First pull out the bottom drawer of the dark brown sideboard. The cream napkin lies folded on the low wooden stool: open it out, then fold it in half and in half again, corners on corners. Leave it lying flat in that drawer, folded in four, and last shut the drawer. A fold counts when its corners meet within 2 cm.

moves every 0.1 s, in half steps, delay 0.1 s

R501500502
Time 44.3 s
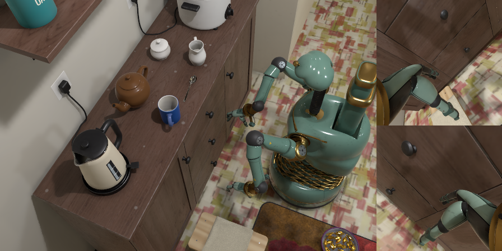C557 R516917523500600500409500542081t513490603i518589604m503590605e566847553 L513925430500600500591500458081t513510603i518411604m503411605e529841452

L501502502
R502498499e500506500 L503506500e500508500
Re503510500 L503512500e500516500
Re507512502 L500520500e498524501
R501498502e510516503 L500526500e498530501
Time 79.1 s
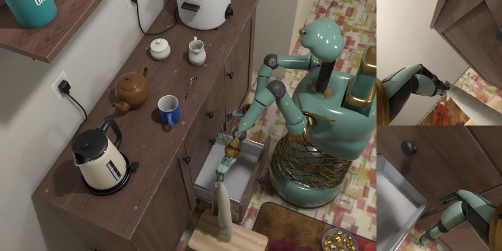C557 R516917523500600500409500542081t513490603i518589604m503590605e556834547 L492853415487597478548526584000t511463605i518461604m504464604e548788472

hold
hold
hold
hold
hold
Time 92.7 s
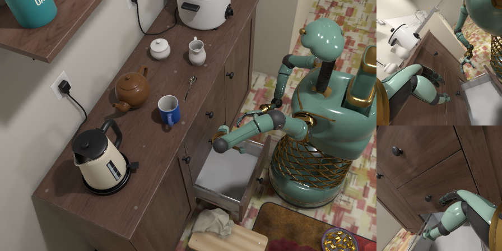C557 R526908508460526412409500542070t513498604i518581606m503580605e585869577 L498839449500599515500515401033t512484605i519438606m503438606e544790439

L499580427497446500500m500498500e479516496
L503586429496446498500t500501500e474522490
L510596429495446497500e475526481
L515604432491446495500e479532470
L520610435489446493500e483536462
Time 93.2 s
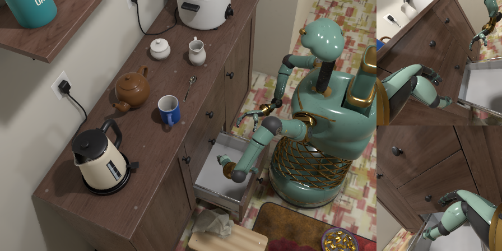C557 R526908508459526412409500542070t513498604i518581606m503580605e585869577 L498864429494599512549513414040t513487604i517434605m503434605e540795435

L523614439489446493500e485544456
L523614439491448492500e488552449
L519604444492452493500e493556449
L516588452492458496500
L509556470495474497500
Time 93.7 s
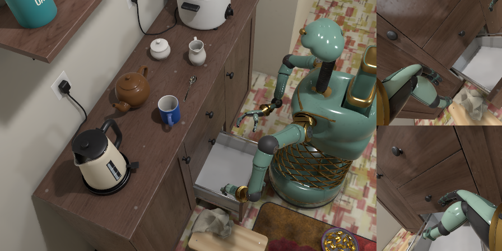C557 R526908508460526412409500542070t513498604i518581606m503580605e585869577 L504894411498600503585503447040t513487604i517434605m503434605e537807422

L504520489496490498500
hold
hold
L500498500
hold
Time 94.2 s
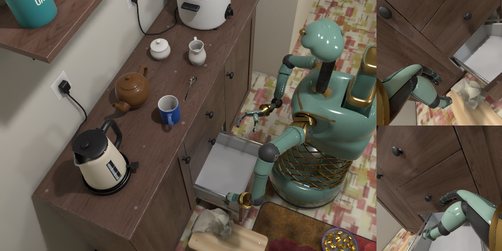C557 R526908508459526412409500542070t513498604i518581606m503580605e585869577 L505901407500600500591500458040t513487604i517434605m503434605e537811419

hold
L501500502
L501504502
Re498506501 L501510502e497512500
Re498508504 L503512500e498518501
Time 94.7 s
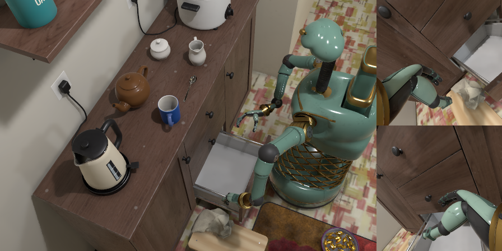C557 R526908508459526412409500542070t513498604i518581606m503580605e585869577 L505902407500600500591500458040t513487604i517434605m503434605e537812419

R500498500e497510505 L503514500e498520501
Re497510505 L501518502e500522500
R503498500e496510508 L501522502e500526500
Re496512508 L501524502e498528501
Re496514508 L502526499e498530501
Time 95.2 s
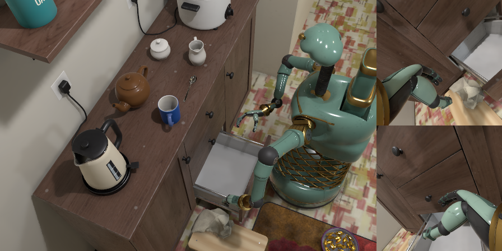C557 R526908508459526412409500542070t513498604i518581606m503580605e584872579 L505908407500600500591500458040t513487604i517434605m503434605e537817419

R500498500e495514507 L502530499e499534498
Re493514508 L501534502e499536498
Re495516509 L501536502e500538500
Re495518509 L503536500e498540501
Re493516508 L503538500e498542501
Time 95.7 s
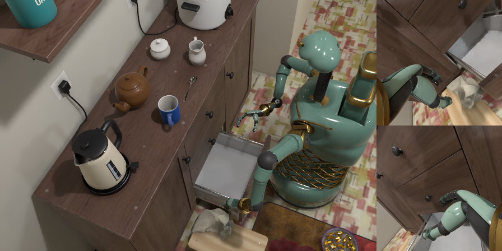C557 R526908508459526412409500542070t513498604i518581606m503580605e583875581 L505917407500600500591500458040t513487604i517434605m503434605e537826419

Re493516508 L501540502e499544498
Re493516508 L501542502e499546498
Re492514506 L500544500e499546498
Re494514505 L500544500e499546498
Re494514505 L503544500e500546497
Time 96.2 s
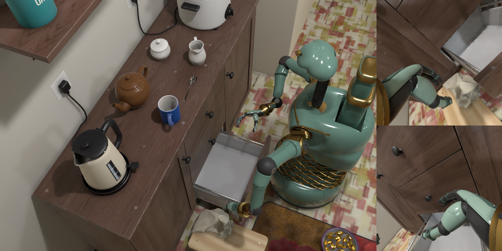C557 R526908508459526412409500542070t513498604i518581606m503580605e582879584 L505929407500600500591500458040t513487604i517434605m503434605e537837419

Re494514505 L503544500e500548497
Re494512505 L501546502e499548498
Re495512504 L501544502e499548498
R503500500e497512502 L502544499e499546498
Re497510502 L502542499e499546498
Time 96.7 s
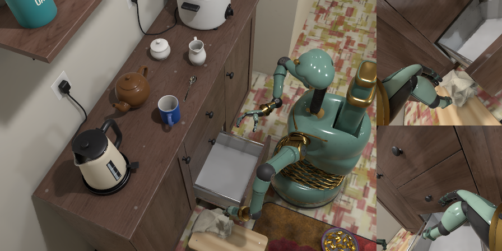C557 R526908508459526412409500542070t513498604i518581606m503580605e581883586 L505941407500600500591500458040t513487604i517434605m503434605e537850418

Re496508501 L501542502e499544498
Re498508501 L501540502e499542498
Re500508500 L501538502e499542498
Re500508500 L500536500e498540501
Re502506499 L500534500e500538503
